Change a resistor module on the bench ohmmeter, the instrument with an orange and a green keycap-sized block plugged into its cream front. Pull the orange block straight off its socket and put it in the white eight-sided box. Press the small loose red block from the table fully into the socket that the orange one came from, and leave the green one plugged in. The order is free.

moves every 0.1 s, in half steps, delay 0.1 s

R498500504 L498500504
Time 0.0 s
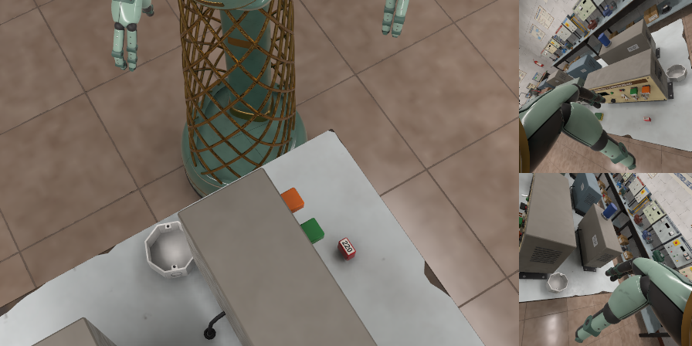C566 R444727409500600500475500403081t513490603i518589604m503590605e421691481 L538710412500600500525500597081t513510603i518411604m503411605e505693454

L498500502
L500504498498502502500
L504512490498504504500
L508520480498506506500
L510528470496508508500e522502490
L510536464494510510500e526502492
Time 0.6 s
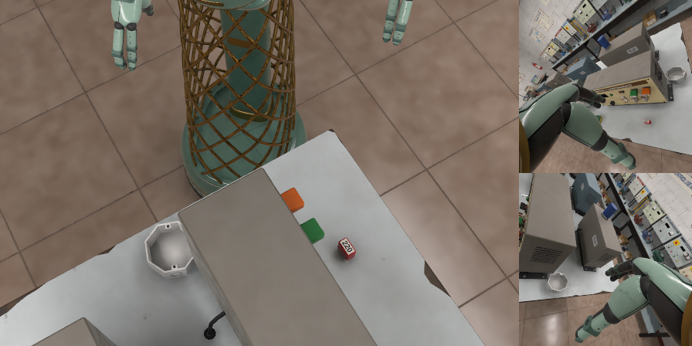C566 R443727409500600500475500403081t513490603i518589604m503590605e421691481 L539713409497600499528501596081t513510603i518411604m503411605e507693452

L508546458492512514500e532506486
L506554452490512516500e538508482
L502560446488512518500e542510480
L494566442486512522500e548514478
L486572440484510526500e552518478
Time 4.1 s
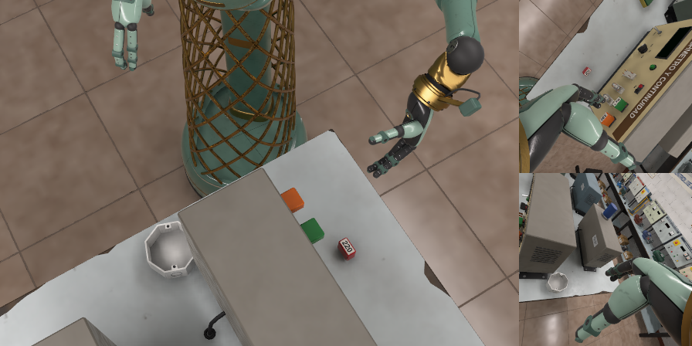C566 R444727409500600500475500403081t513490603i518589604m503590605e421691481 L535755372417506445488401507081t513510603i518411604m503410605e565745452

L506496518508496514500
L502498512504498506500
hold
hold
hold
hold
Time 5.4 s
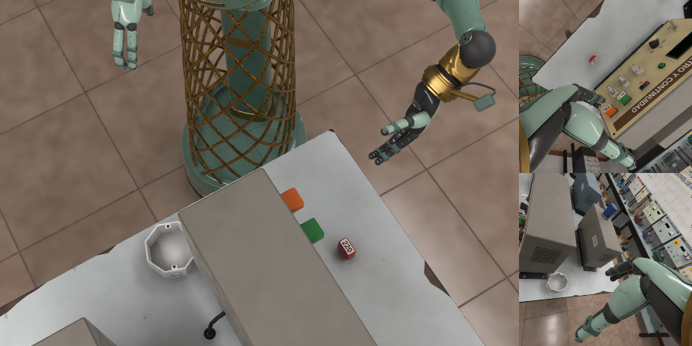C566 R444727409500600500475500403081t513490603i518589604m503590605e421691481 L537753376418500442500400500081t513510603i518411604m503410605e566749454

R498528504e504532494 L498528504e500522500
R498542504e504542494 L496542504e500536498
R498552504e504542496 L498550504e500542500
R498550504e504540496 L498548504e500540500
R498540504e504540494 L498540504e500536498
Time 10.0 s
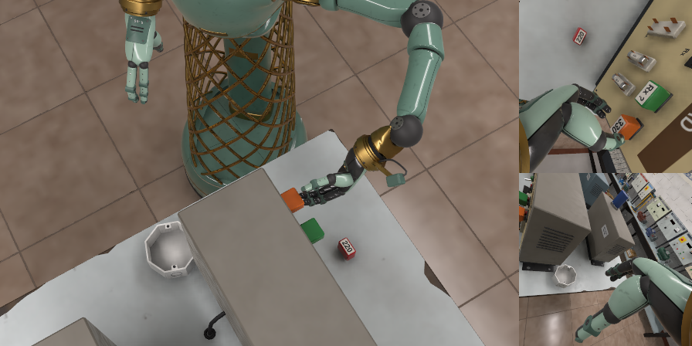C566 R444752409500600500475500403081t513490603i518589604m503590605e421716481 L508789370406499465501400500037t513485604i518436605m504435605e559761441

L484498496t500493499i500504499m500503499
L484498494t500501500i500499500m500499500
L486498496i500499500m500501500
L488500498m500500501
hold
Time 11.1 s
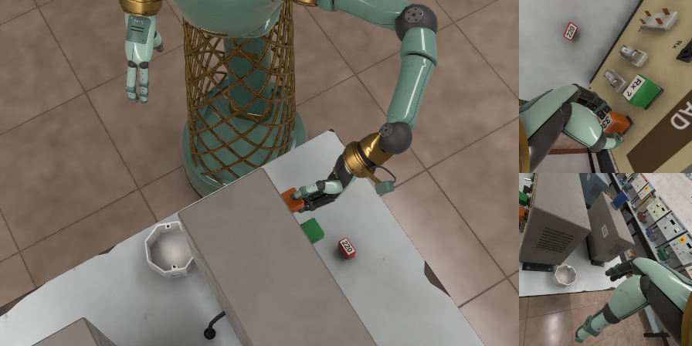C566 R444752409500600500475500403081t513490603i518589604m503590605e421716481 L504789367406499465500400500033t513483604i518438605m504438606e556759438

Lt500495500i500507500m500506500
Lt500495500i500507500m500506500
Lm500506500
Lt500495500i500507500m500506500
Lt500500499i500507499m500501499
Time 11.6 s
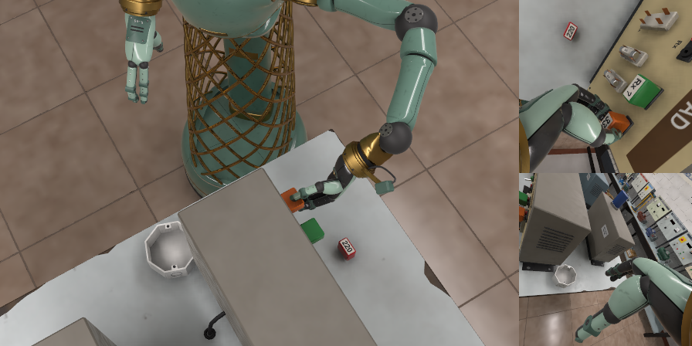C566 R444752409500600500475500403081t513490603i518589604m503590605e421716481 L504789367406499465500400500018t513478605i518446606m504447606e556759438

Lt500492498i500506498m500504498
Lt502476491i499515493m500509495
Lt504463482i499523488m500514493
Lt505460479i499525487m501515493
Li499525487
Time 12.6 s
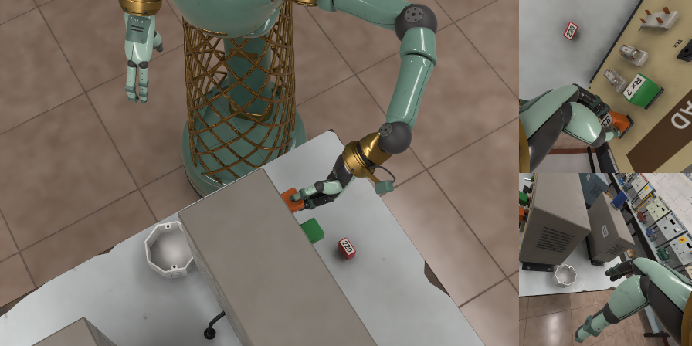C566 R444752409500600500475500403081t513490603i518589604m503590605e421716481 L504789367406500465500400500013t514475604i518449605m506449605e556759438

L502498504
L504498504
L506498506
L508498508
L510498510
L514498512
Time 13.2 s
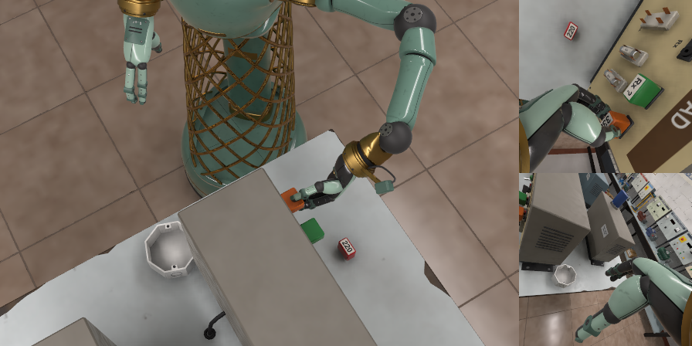C566 R443752409500600501475501403081t513490603i518589604m503590605e421716481 L504789367406500465500400500013t514475604i518449605m506448606e556759438

R500500506 L512498512
L506498510
L504498510500500498500
R494502502 L506500512
L512500512
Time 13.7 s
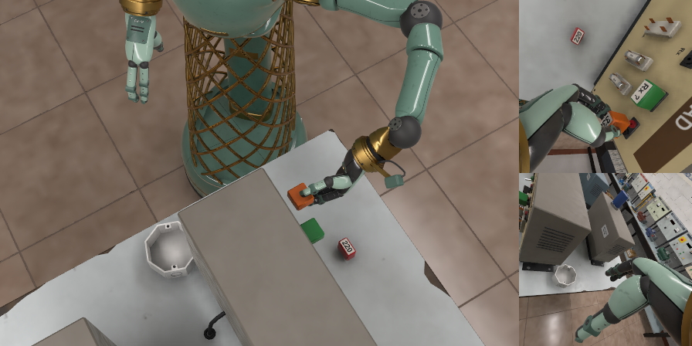C566 R443752409500600500475500403081t513490603i518589604m503590605e421716481 L508789369406500465500400500013t514475604i518449605m506448606e558760440

L516500514
R500498504 L518500516
L514500516m498516492
L508500510
hold
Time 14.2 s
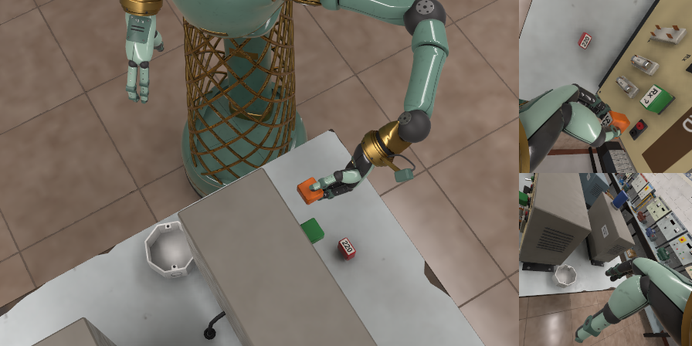C566 R444751409500600500475500403081t513490603i518589604m503590605e421716481 L512789372406500465500400500013t514475604i518449605m505449606e560762444

hold
hold
hold
hold
hold
L500496504
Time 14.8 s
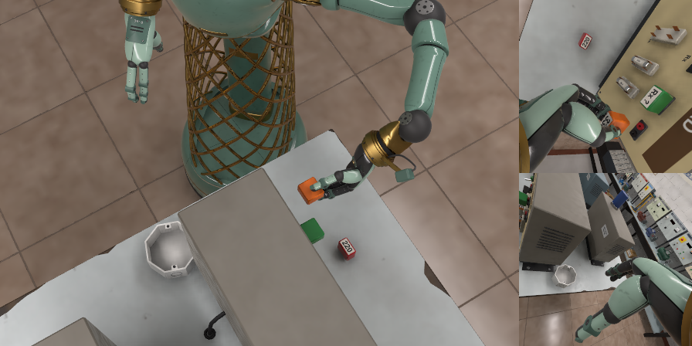C566 R444752409500600500475500403081t513490603i518589604m503590605e421716481 L513789372406500465500400500013t514475604i518449605m504449606e561762444

hold
hold
hold
L498498518492510494500
L498498532484522486500
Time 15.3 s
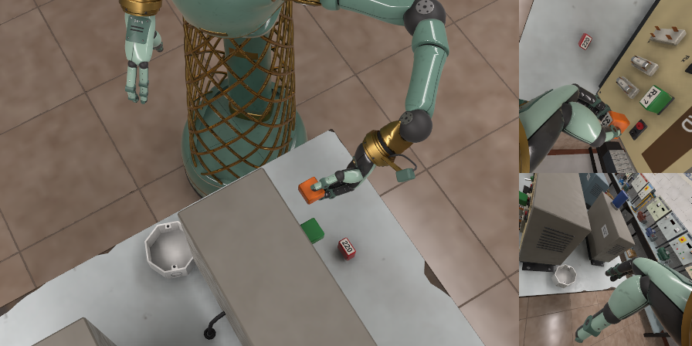C566 R444752409500600500475500403081t513490603i518589604m503590605e421716481 L513789372406500466499400501013t514475604i518449605m504449606e561762444

L496500534482524484500
L492500532482524484500
L486500532480524484500
L482500530480524484500
L480502528482524484500
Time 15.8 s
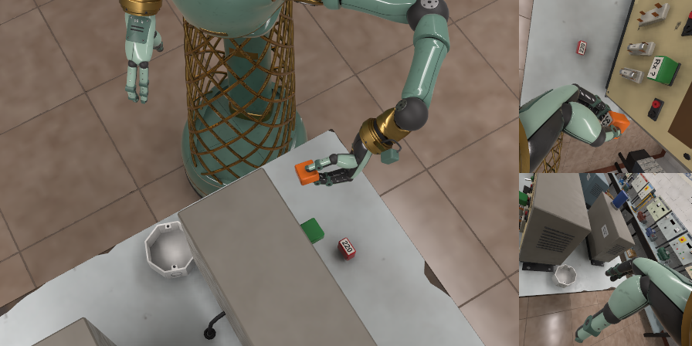C566 R444752409500600500475500403081t513490603i518589604m503590605e421716481 L511789381401511487486403521013t514475604i518449605m504449606e562764447

L476504528482524484500
L470504528482524486500
L468504524482524486500
L466504522482524484500
L466504520482524484500
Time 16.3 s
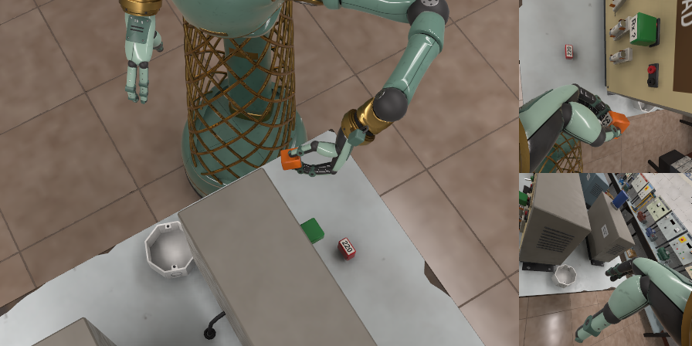C566 R444752409500600500475500403081t513490603i518589604m503590605e421716481 L503791387403525507480411541013t514475604i518449605m504449606e563764447

L464506518482524484500
L460508516482524484500
L458508514482524486500e484486478
L458508510482524486500e480482476
L458508508482524484500e476476474
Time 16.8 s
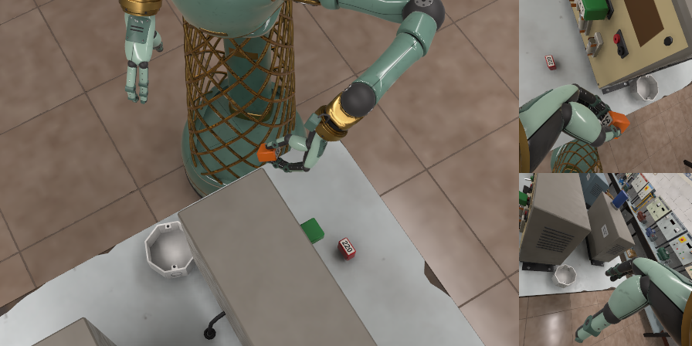C566 R444752409500600500475500403081t513490603i518589604m503590605e421716481 L493793391412542523479423561013t514475604i518449605m504449606e559759443

L456508506480524484500e472472474
L454508504482522486500e468472472
L452508500482522486500
L452510498480524486500
L454512496480524484500
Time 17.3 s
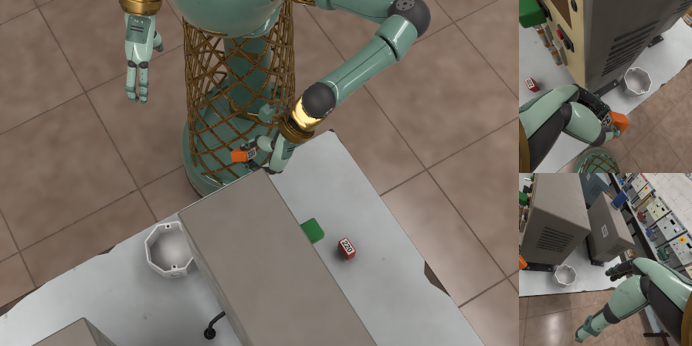C566 R444752409500600500475500403081t513490603i518589604m503590605e421716481 L481797392426560532484438577013t514475604i518449605m504449606e551751436

L454512492482522484500
L452510488482522486500
L454510486482524486500
L456512486480524484500
L456514486480522486500
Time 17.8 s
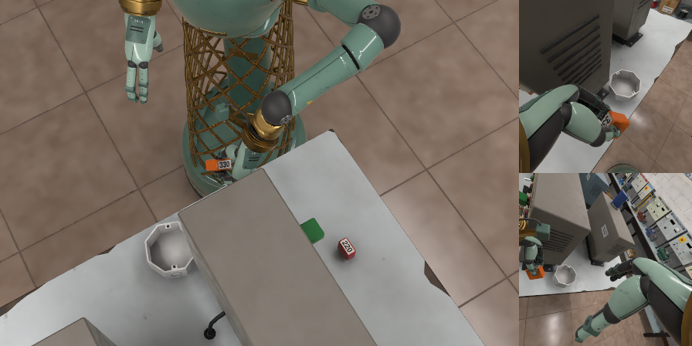C566 R444752409500600500475500403081t513490603i518589604m503590605e421716481 L468801388445576536496455589013t514475604i518449605m504449606e537746428

L458514486482522486500
L460512484480524484500
L462512480480524486500
L462512478482522486500e452518480
L464514478482522486500
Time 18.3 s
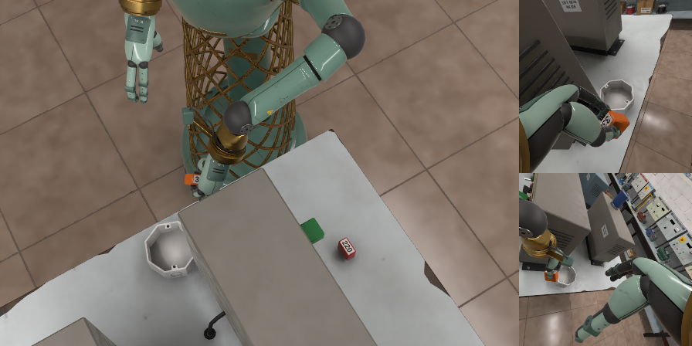C566 R444752409500600500475500403081t513490603i518589604m503590605e421716481 L458805382465588531512471595013t514475604i518449605m504449606e523745422

L468516476480524486500
L470516476480524484500
L472516476480522484500
L474518476480522486500
L476520476480524486500
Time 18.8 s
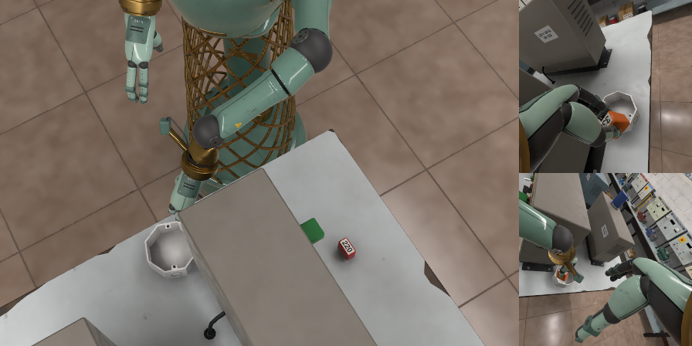C566 R443752409500600500475500403081t513490603i518589604m503590605e421716481 L450810374485597521530485594013t514475604i518449605m504449606e510749419

L478520478480524484500
L482520478480524484500
L484522480480524486500
L486522482482522486500
L492522482482522484500
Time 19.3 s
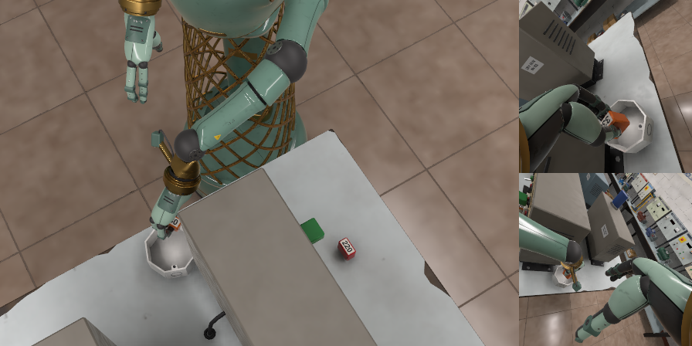C566 R443752409500600500475500403081t513490603i518589604m503590605e421716481 L445816366503600504550495587013t514475604i518449605m504449606e500756418

L496524486480524486500
L498522490482522486500
L500514496488514492500
L500504502
hold
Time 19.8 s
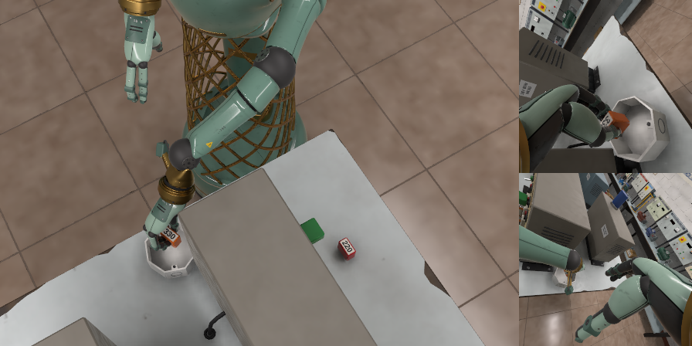C566 R443752409500600500475500403081t513490603i518589604m503590605e421716481 L444821362514598489564500577013t514475604i518449605m504449606e495760418

hold
hold
hold
L504500504
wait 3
L502510504
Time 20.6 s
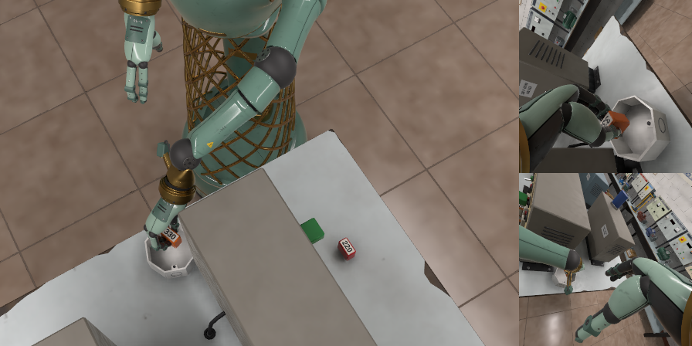C566 R443752409500600500475500403081t513490603i518589604m503590605e421716481 L444821362513598489564500577013t514475604i518449605m504449606e495760418

L504520504
L502526504
L500528502
L500530502
L500530504
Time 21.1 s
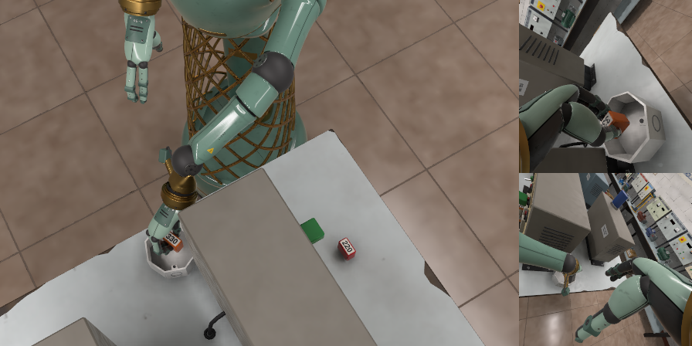C566 R443752409500600500475500403081t513490603i518589604m503590605e421716481 L444828361513598489564500577013t514475604i518449605m504449606e494764417

L502528502
L502526502
L500522504
L500520506
L502516506
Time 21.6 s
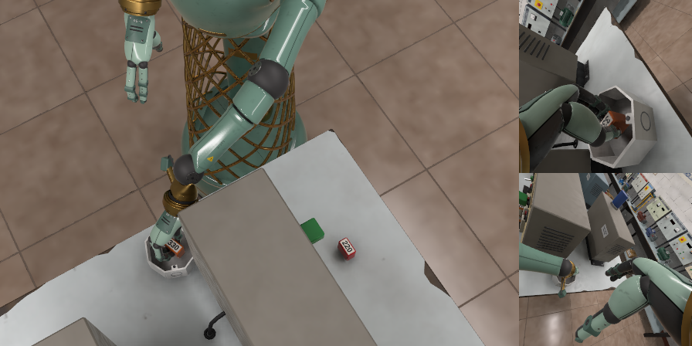C566 R443752409500600500475500403081t513490603i518589604m503590605e421716481 L444835361513598489564500577013t514475604i518449605m504449606e492769417

L502512504
hold
hold
L502502506
hold
Lt503471487i499520491m500511495
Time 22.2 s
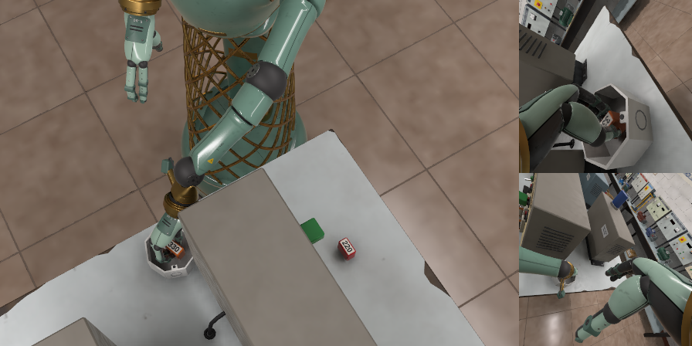C566 R443752410500600500475500403081t513490603i518589604m503590605e421716481 L444837361513598489564500577013t514475604i518449605m504449606e491772418

Lt501489497i499507498m500504499
Lt500501500i501499500m500499500
Lt500502500i504498500m500497500
Lt500503500i502497500m500496500
Lt500504500i501496500m500496500
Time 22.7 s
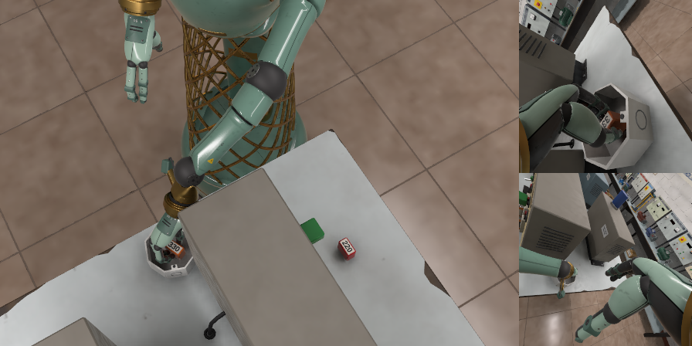C566 R443752409500600500475500403081t513490603i518589604m503590605e421716481 L444837361513598489564500577018t514478604i517447605m504447606e491772418

Lt499508500i500490500m500491500
Lt499506500i500493500
Lt499503500
hold
hold
hold
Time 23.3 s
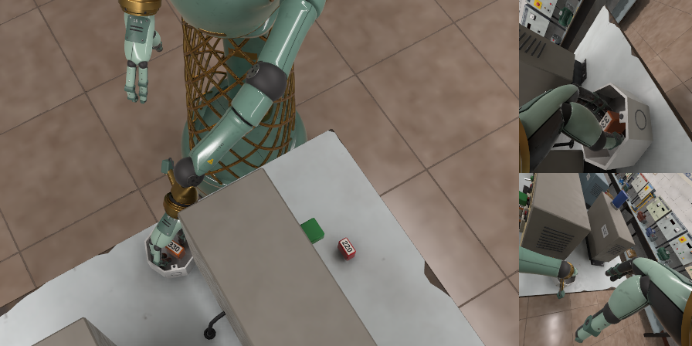C566 R443752409500600500475500403081t513490603i518589604m503590605e421716481 L444838361513598489564500577033t513484604i518438606m504438606e491772418

hold
L502490506
L504478506e510496496
L504470506
L502466506
L500462506
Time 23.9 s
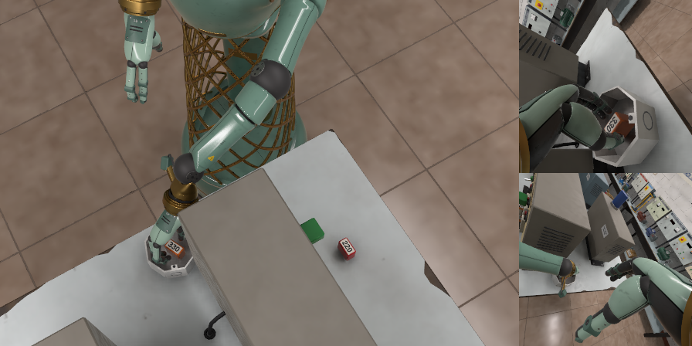C566 R443752409500600500475500403081t513490603i518589604m503590605e421716481 L444833361513598489564500577033t513484605i518438606m504438606e493769417

L502460508
L506460512
L510462518
L514466524
L518470530
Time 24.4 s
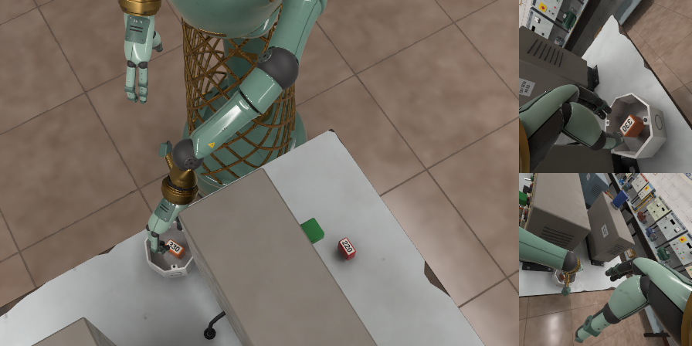C566 R443752409500600500475500403081t513490603i518589604m503590605e421716481 L445823363513598488564500577033t513484605i518438606m504438606e496760417

L524474536
L528480540500502498500
L532484542e536470506
L536484542502502500500
L540486544
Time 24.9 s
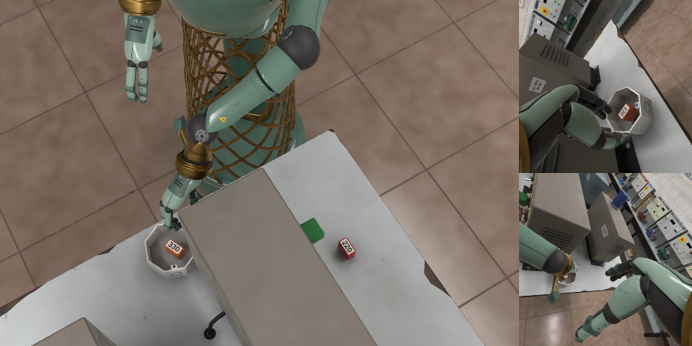C566 R443752409500600500475500403081t513490603i518589604m503590605e421716481 L452816372514598488565500576033t513484605i518438606m504438606e505748420

L544488544i500499500
L548490542500502498500
L550492540500504498500
L552496536502504500500
L552498532
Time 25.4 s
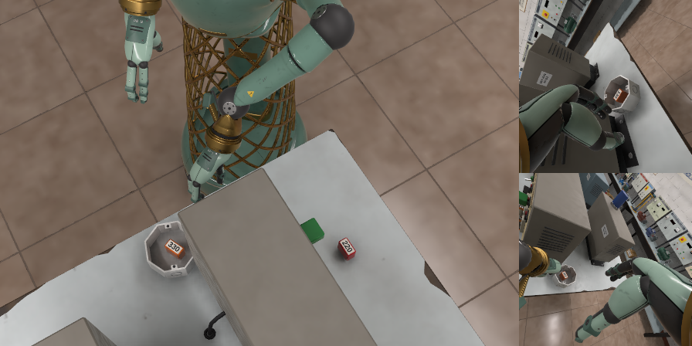C566 R443752409500600500475500403081t513490603i518589604m503590605e421716481 L466812383513598487567501574034t513484604i518437606m504438606e518740424

L554500528502502498500
L558502524500504498500
L558502516500504498500e558510520
L560500510500504498500t500501500
L560500504500504498500
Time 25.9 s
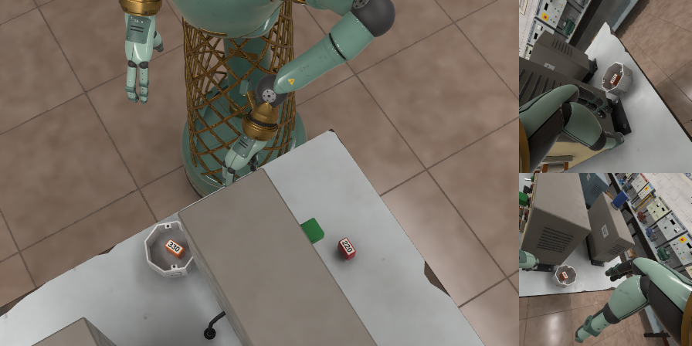C566 R444752409500600500475500403081t513490603i518589604m503590605e421716481 L482812389512598487569501572034t513484605i518437606m504438606e535740430

L562500498502504498500
L562500494502506498500
L562500492m500499500
L562504486500504498500
L560506482500506500500
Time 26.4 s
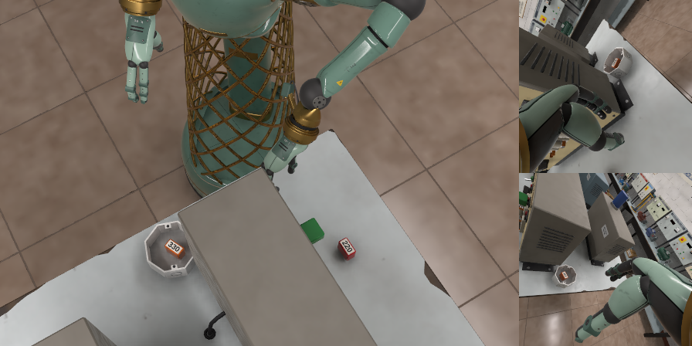C566 R444752409500600500475500403081t513490603i518589604m503590605e421716481 L499813387512599488572500569035t513485604i518437606m504437606e548742439

L556506478498506498500
L554508474498506498500
L550508470500506498500
L546508468500506498500i500499500
L544512468498508498500
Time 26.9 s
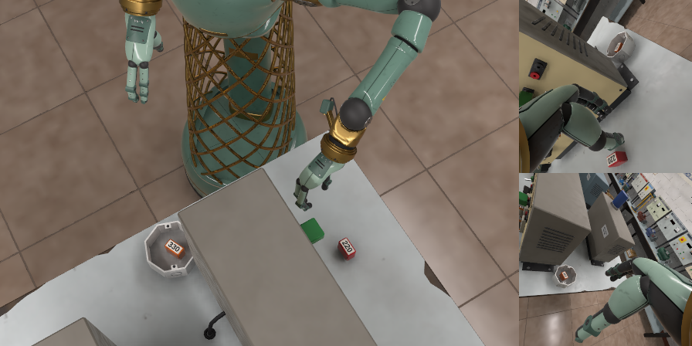C566 R444752409500600500475500403081t513490603i518589604m503590605e421716481 L515815379511599487576500565035t513485604i518437606m504437606e556751442

L542514468498508498500
L538514466498508498500
L534514466498508498500
L528518468500508498500
L524522470500508498500
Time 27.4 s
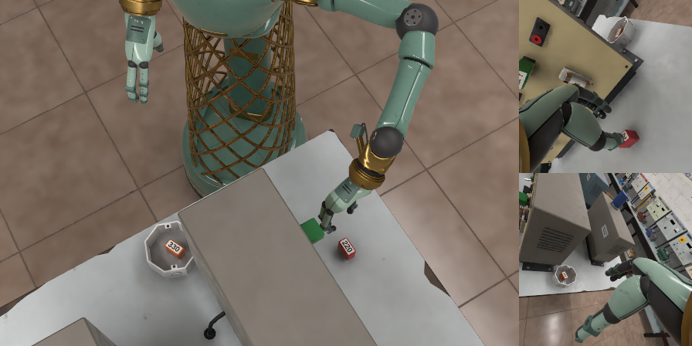C566 R444752409500600500475500403081t513490603i518589604m503590605e421716481 L526819369510599486581500559036t513485604i518436606m504437606e556759438

L518524474498508500500
L514528480498508500500t500501500m500499500
L508532486498508498500
L502530492498508498500
L498518498498506500500
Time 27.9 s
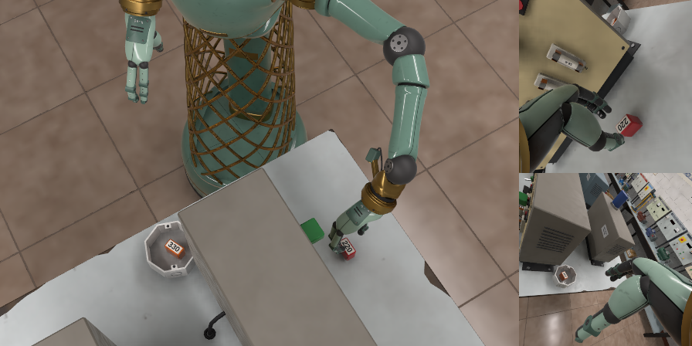C566 R444752409500600500475500403081t513490603i518589604m503590605e421716481 L530828362509599485585500552037t513485604i518436606m504436606e551765431

hold
hold
hold
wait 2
L496498504
L496496504
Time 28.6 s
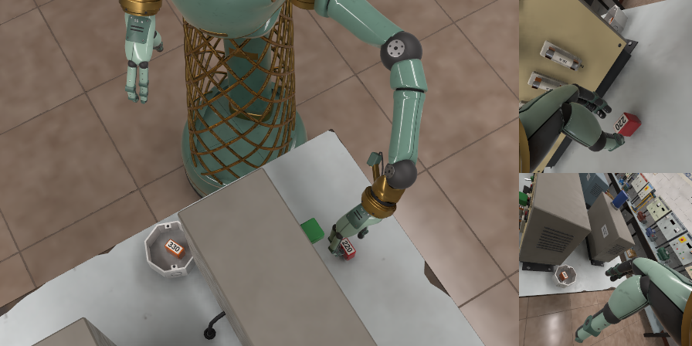C566 R444752409500600500475500403081t513490603i518589604m503590605e421716481 L530829362509598485586500550037t513485604i518436606m504436606e550767429

L496496504
hold
hold
L498504504t500499500i500501500m500501500
L496510504
L496512504t500494499i500504499m500503499
